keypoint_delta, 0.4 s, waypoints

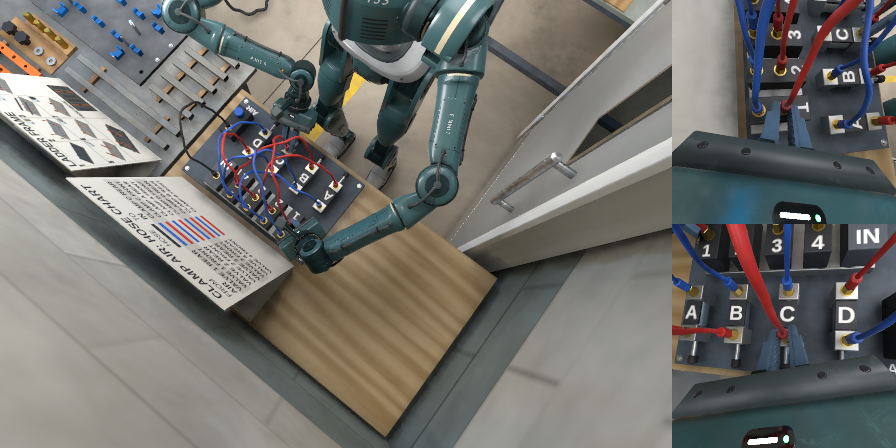R -137 1139 446, -25 78 -57, -91 0 40, 13. L -124 1127 219, -37 79 49, 80 1 60, 12. Base. Camera 1208, 0 98 19, 100 0 0

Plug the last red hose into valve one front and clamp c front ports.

R499510498489500507512500497 L499504502492500493511500507 B500500500
